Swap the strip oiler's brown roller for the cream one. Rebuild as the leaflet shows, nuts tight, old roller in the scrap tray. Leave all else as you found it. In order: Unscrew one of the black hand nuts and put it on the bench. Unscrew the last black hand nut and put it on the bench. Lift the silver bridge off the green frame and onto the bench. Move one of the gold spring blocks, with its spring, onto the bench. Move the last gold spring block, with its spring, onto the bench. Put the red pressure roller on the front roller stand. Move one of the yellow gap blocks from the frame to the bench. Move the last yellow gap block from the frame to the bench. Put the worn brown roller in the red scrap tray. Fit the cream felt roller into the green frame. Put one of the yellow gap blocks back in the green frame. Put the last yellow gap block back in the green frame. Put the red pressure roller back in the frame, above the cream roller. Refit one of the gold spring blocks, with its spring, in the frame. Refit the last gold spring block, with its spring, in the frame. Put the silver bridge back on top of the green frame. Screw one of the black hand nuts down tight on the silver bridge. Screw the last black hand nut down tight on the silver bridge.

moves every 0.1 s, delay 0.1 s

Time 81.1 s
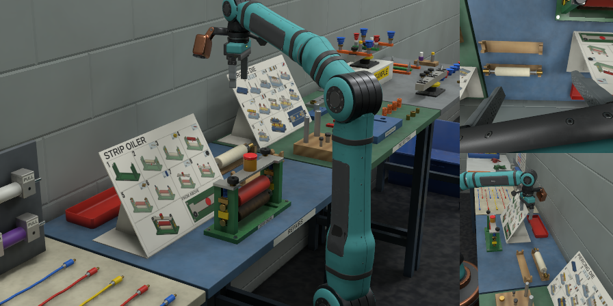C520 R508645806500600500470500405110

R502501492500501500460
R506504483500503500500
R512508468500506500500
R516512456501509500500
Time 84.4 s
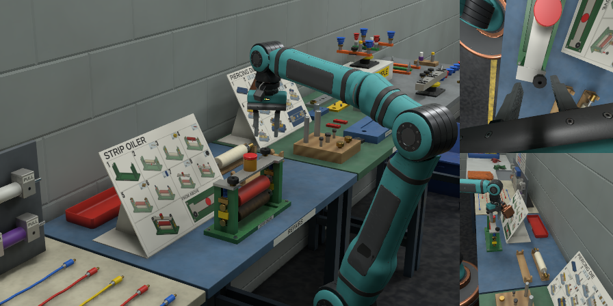C520 R528672757500600500402500521046

R501509509500537500500
R501511509500536500500
R500514508500533500500
R501519506500527499500
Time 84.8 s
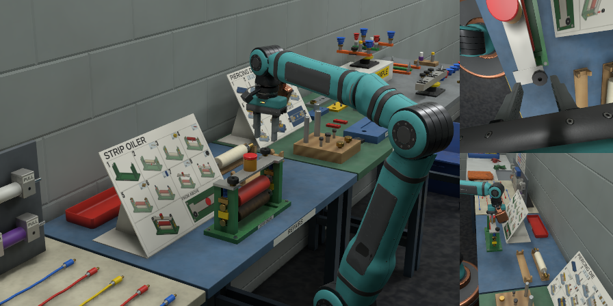C520 R527676760499600500422500563046

R501523505500521499500
R501525503500512500500
R501523501
R501514499501501500500
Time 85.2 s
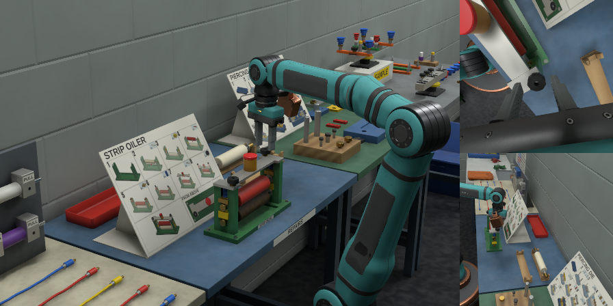C520 R527685762500600500439500579046

R501506499
hold
R501499500500500500460
R501499500500500500460
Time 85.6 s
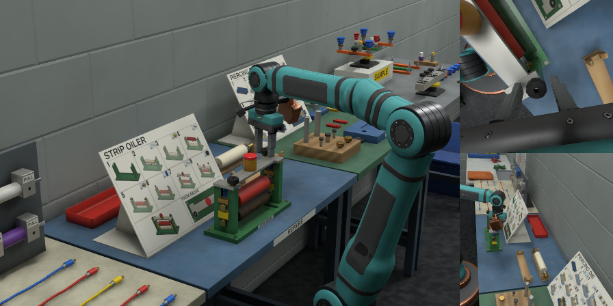C520 R527688762500600500440500580044

R501499500500500500467
hold
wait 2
R501499500500477500500
R501499500500455500500
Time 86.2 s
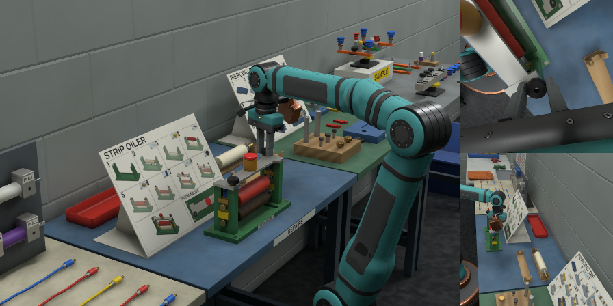C520 R527688762500600500439500579030

R501499500500439500500
R500499500500436500500
R500499500500436500500
R500499500500436500500
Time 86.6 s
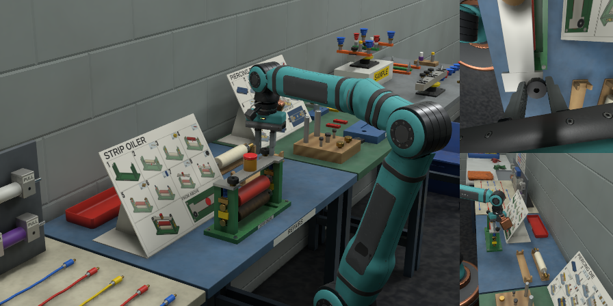C520 R528688762500600500401500517030

R500499500500436500500
R500499500500436500500
R500499500500436500500
R499499500500435500500
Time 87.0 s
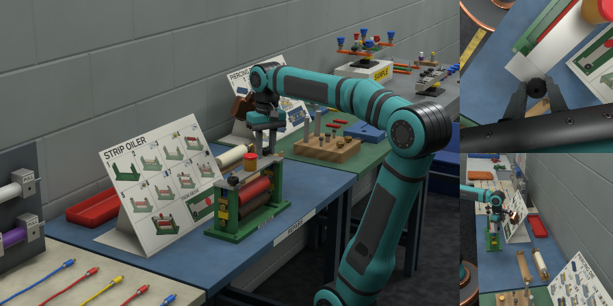C520 R528688762500600500420500440030

R499499500500435500500
R499499500500436500500
R499499500500436500500
R499499500500436500500
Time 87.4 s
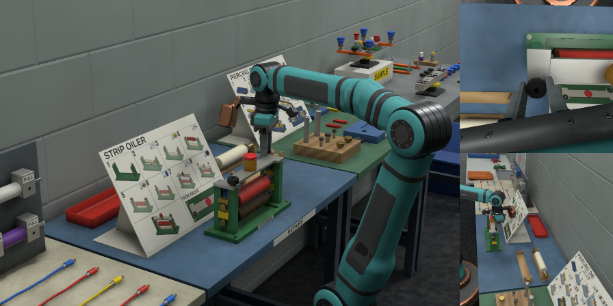C520 R528688762500600500488500401030

R499499499500435500500
R499499499500435500500
R499499499500436500500
R499499499500436500500
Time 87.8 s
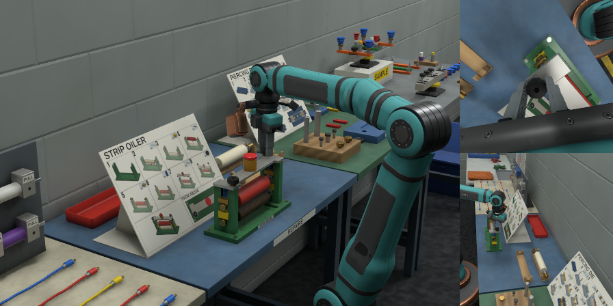C520 R528688762500600500565500424030

R499499499500436500500
R499499498500435500500
R499499498500436500500
R500499498500439500500
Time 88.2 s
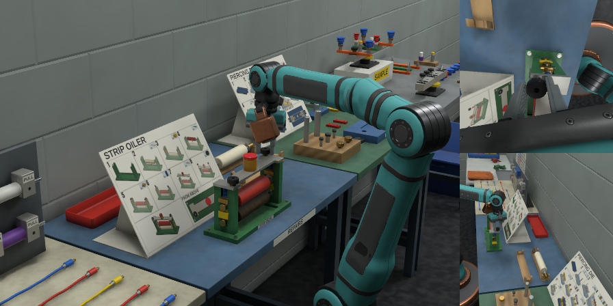C520 R528688762500600500600500495030

R500499498500458500500
R500499498500480500510
hold
hold
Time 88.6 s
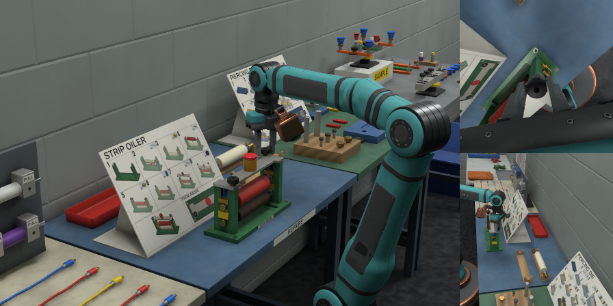C520 R527688762500600500591500540040

R501499500500500500500
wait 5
R502498499
hold
hold
hold
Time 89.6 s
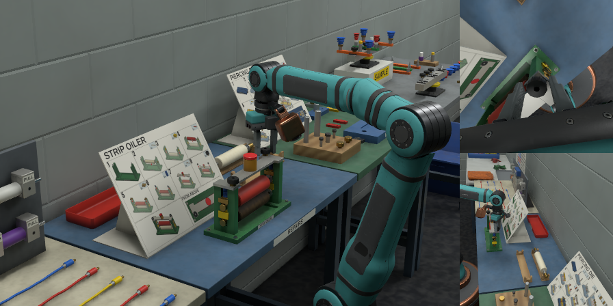C520 R528687762500600500591500541040

R501499500500523500500
R501499500500546500500
R501499500500562500500
R501499500500565501500
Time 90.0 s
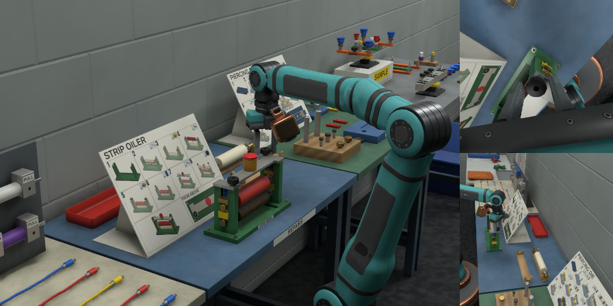C520 R528687762500600500600500507040

R501499500500566501500
R501499499500566501500
R501499499500566500500
R501499499500565500500
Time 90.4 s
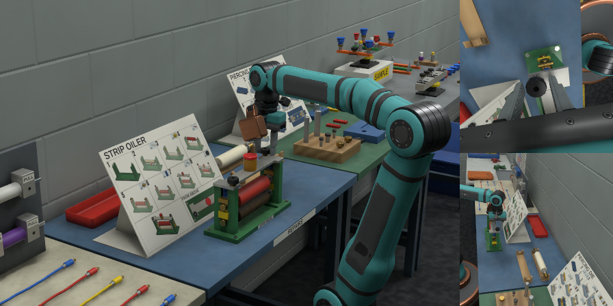C520 R528687762500600500572500431040

R501499500500565500500
R501499500500565501500
R501499500501566501500
R501499499501566500500
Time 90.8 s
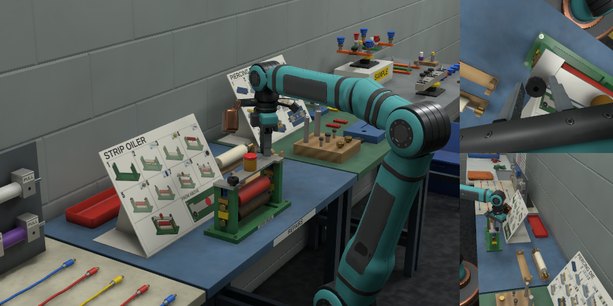C520 R528687762500600500497500400040

R501499499500565500500
R501499500500565500500
R501499500500565500500
R500499500501566500500
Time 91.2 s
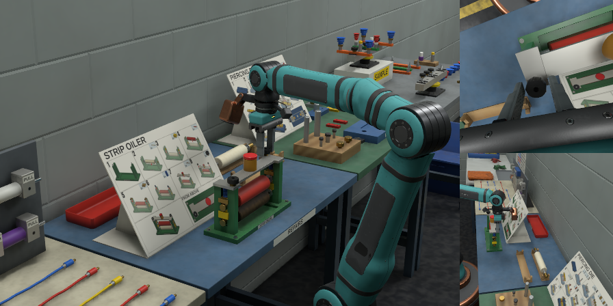C520 R528687762500600500424500435040

R500499499501566500500
R501499499500566500500
R501499499500565500500
R501499500500565500500
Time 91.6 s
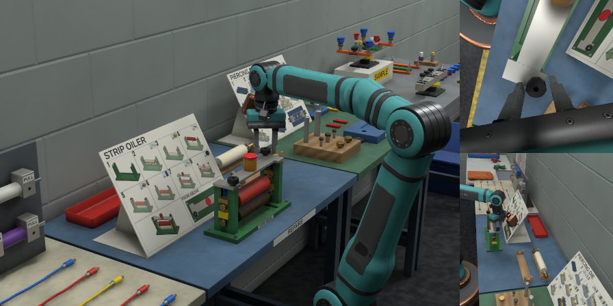C520 R528687762500600500401500512040

R501499500500565500500
R501500500500566500500
R501500499500566500500
R501499499500565500500
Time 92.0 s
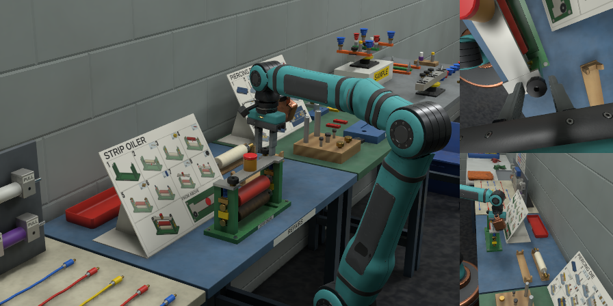C520 R528687762499600500442500582040

R501499499500565500500
R501499500499565500500
R501499500499566500500
R501499500499562500500
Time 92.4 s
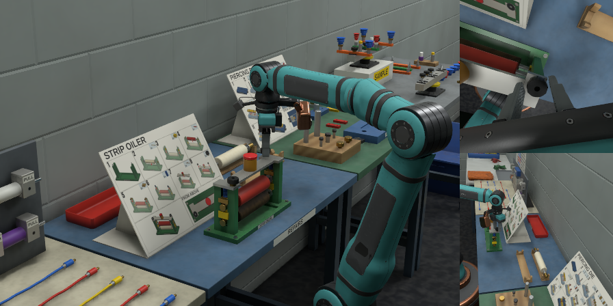C520 R528687762500600500521500598040

R500499500500542500500
R500499500500520500500
hold
R501499500499501500460
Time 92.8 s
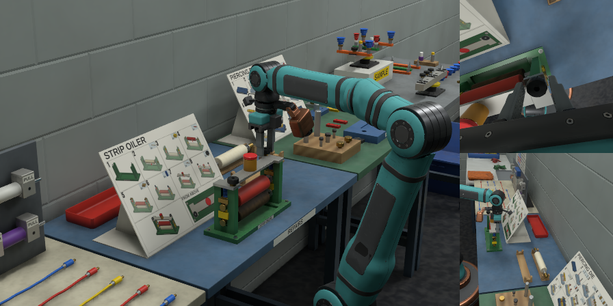C520 R528687762500600501564500577040

hold
R501499499
hold
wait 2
R501499499500477500500
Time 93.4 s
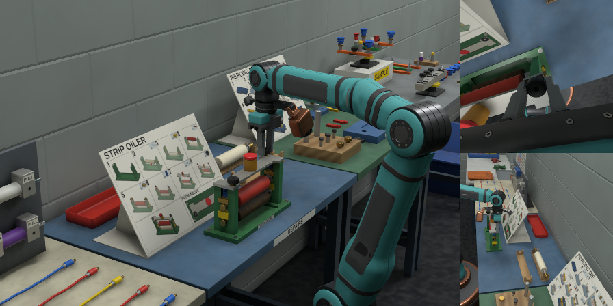C520 R528687762500600500564500577031

R501499499500453500500
R501499499500438500500
R501499499500434500500
R501499499500434500500
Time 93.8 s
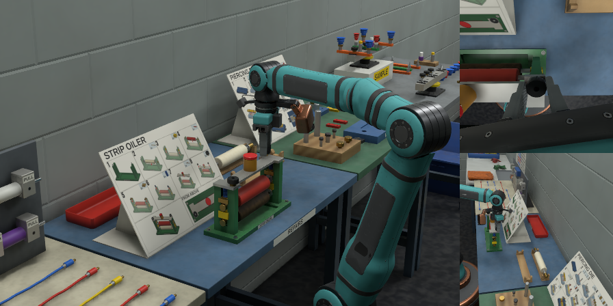C520 R528687762500600500514500599031

R501499499500434500500
R501499499500434500500
R501499499500434500500
R501499499500434500500
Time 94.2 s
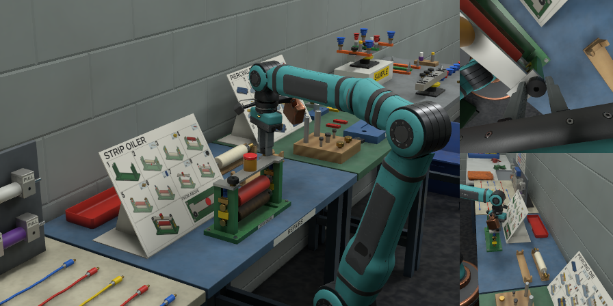C520 R528687762500600500436500577031

R501499499500434500500
R501499499500434500500
R501499499500434500500
R501499499500434500500
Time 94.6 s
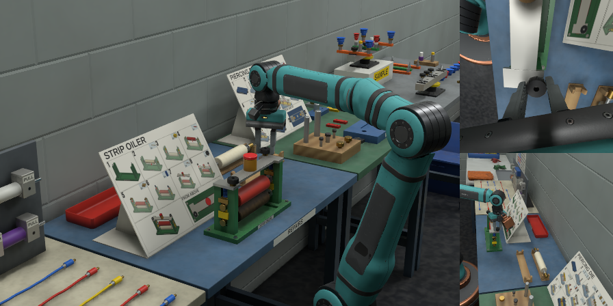C520 R528687762500600500400500504031

R501499499500435500500
R501499499500435500500
R501499499500435500500
R501499499500434500500
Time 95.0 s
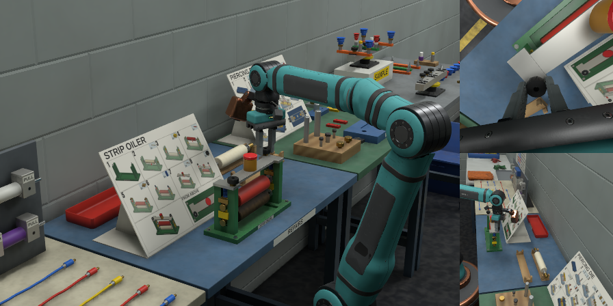C520 R528687762500600500429500429031

R501499499500434500500
R501499499500434500500
R501499499500435500500
R501499499500435500500
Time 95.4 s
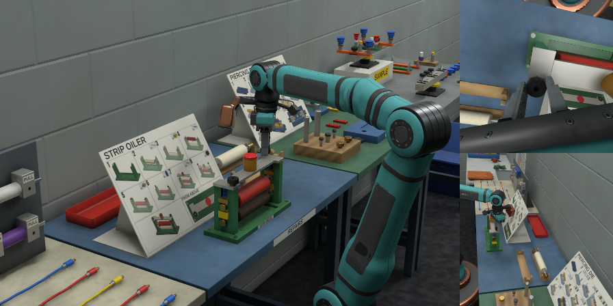C520 R528687762500600500505500400031

R501499499500434500500
R501499499500434500500
R501499499501434500500
R501499499501435500500
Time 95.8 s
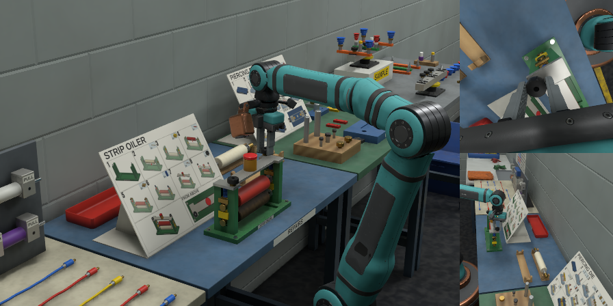C520 R528687762500600500577500437031

R501499499500435500500
R501499499500435500500
R501499499500438500500
R501499499500457500500
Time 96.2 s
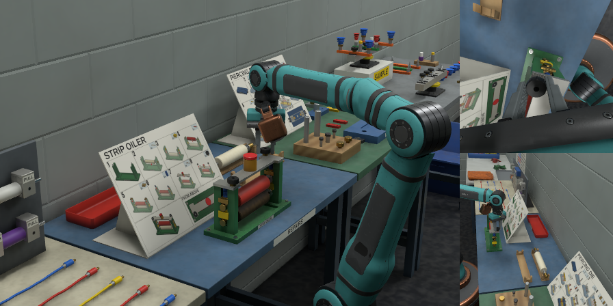C520 R528687762500600500599500514030

R501499499500479500510
hold
hold
hold
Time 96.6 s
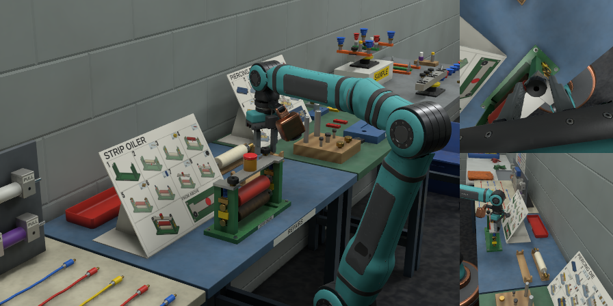C520 R528687762500600500591500541040

hold
hold
R501499500500523500500
R501499500500546500500
R501499500500562500500
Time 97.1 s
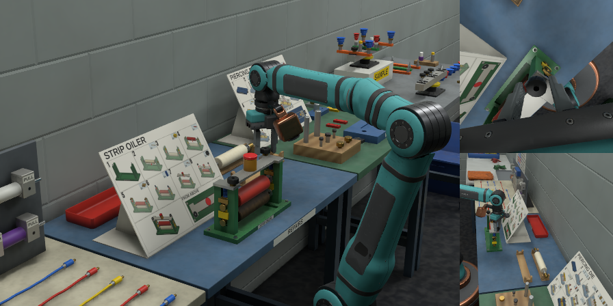C520 R528687762500600500599500517041

R501499499500565500500
R501499499500566501500
R501499499500566501500
R501499500500566501500
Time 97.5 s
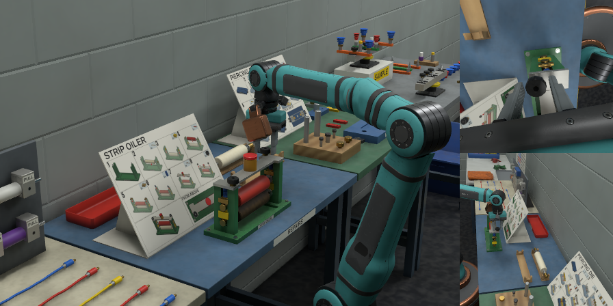C520 R528687762500600500579500439041

R501499500500566500500
R501499500500566500500
R501499499500565500500
R501499499501565501500
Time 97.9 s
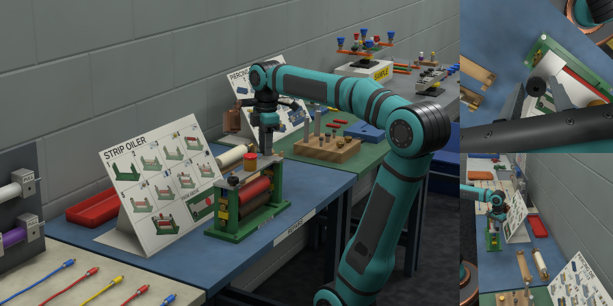C520 R528687762500600500507500400041

R501499500501565500500
R501499500501566500500
R500500500500566500500
R501500499500566501500
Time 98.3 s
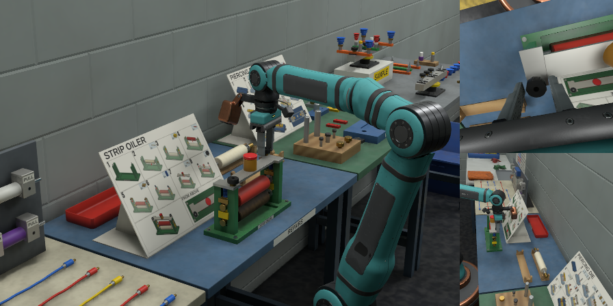C520 R528687762500600500431500427041

R501499499500565500500
R501499499501565500500
R500499500501565500500
R501499500500566500500
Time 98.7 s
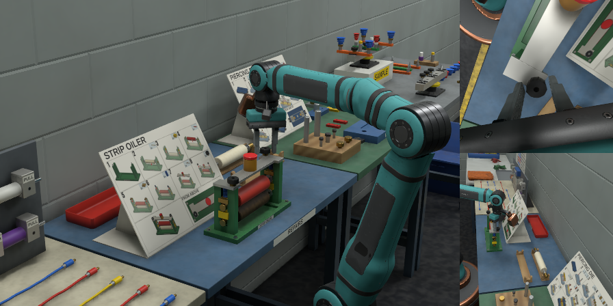C520 R528687762500600500400500502041

R501499500500566500500
R501499500500566500500
R501499499500565500500
R501499499500565500500
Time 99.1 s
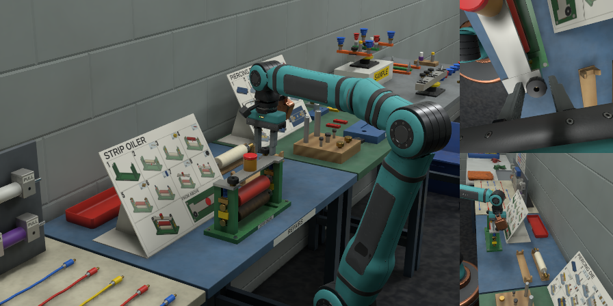C520 R528687762500600500434499575041

R501499499500565500500
R501499500499566500500
R501499500499566500500
R500499500499566500500
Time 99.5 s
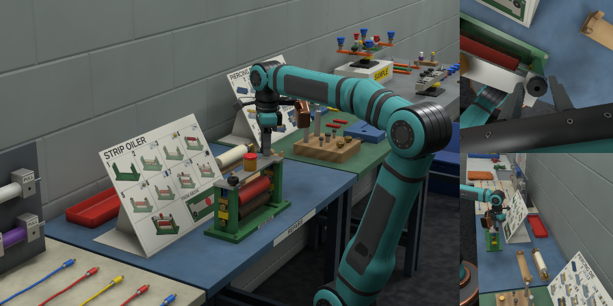C520 R528687762500600500512500599041

R500499500500561500500
R501499500500542500500
hold
R501499499499506500500
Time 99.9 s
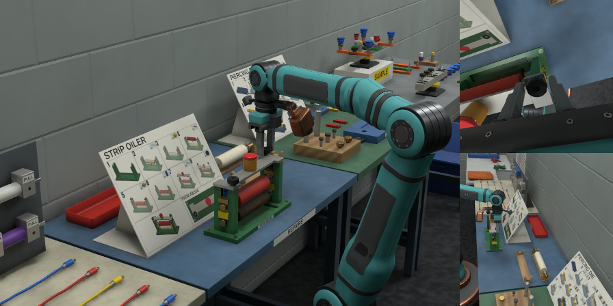C520 R528687762500600500564500577040

R501499499500501500460
R501499500500500500500
hold
hold
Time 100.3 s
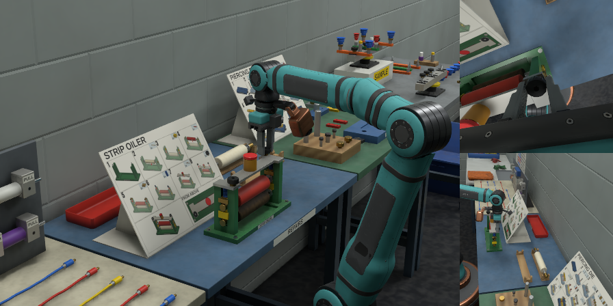C520 R528687762500600500565500576031

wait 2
R500499499500477500500
R500499499500453500500
R500499499500438500500
R500499499500435500500
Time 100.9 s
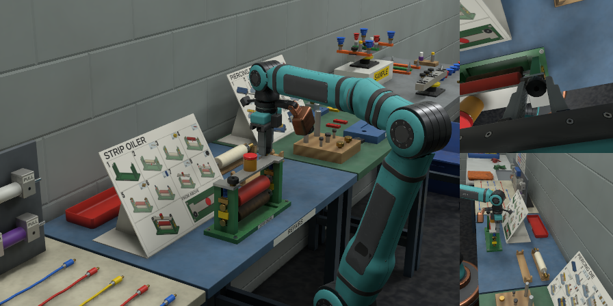C520 R528687762500600500534500594031

R500499499500434500500
R500499499500433500500
R500499499500433500500
R500499499500434500500
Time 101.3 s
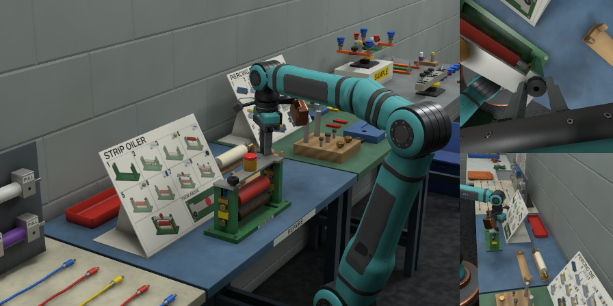C520 R528687762500600500454500589031

R500499499500434500500
R501499499500434500500
R501499499500434500500
R501499499500434500500
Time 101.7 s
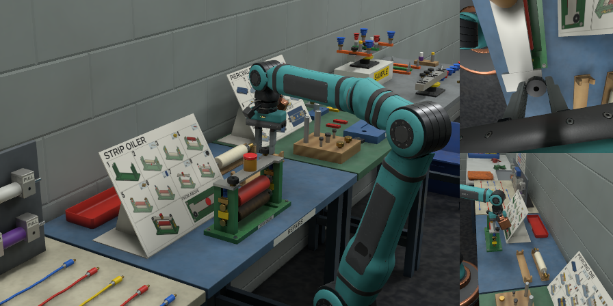C520 R528687762500600500403500526031

R501499499500434500500
R501499499500434500500
R501499499500434500500
R501499499500434500500
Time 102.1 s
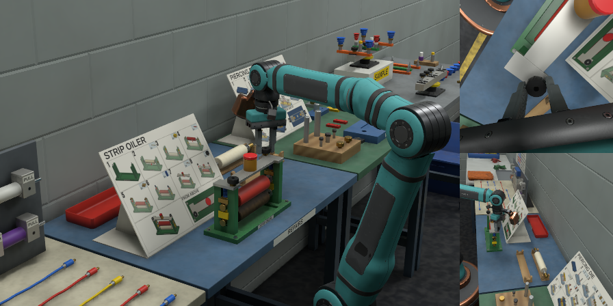C520 R528687762500600500416500446031

R501499499500434500500
R501499499500434500500
R501499499500434500500
R501499499500435500500
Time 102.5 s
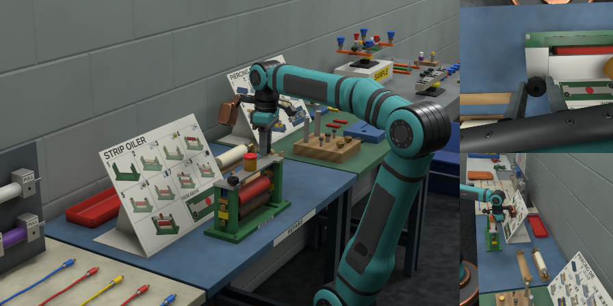C520 R528687762500600500484500401031

R501499499501435500500
R501499499501435500500
R501499499501434500500
R501499499500434500500
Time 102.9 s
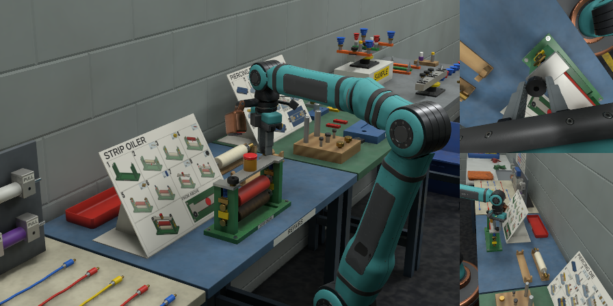C520 R528687762500600500562500422031

R501499499500434500500
R501499499500434500500
R501499499500435500500
R501499499500438500500
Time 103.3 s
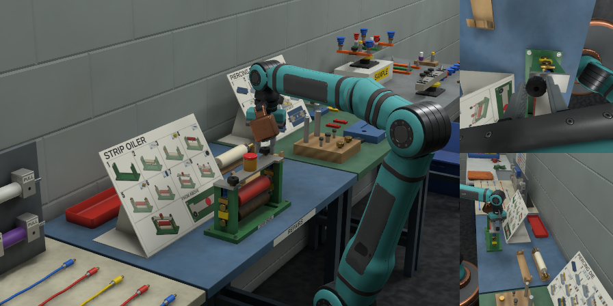C520 R528687762500600500600500494031

R501499499500458500500
R501499499500479500510
hold
hold
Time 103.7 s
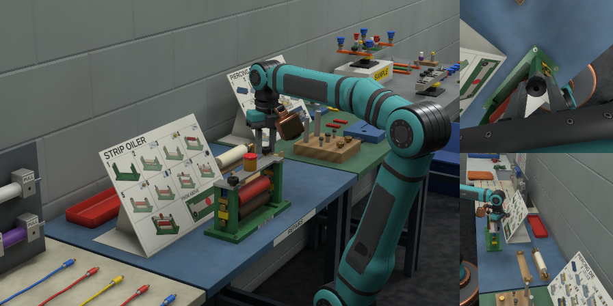C520 R528687762500600500591500541041

hold
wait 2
R501499500500523500500
R501499500500547500500
R501499500500562500500
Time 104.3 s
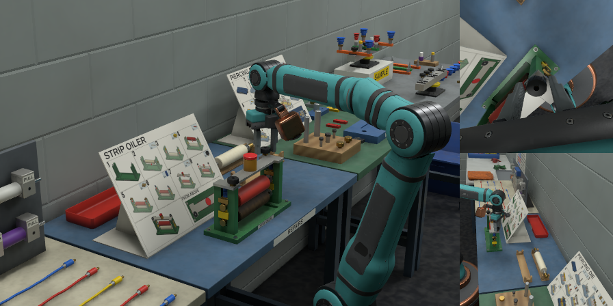C520 R528687762500600500596500526041

R501499500500565500500
R501499500500566501500
R501499500500566501500
R501499499500566500500
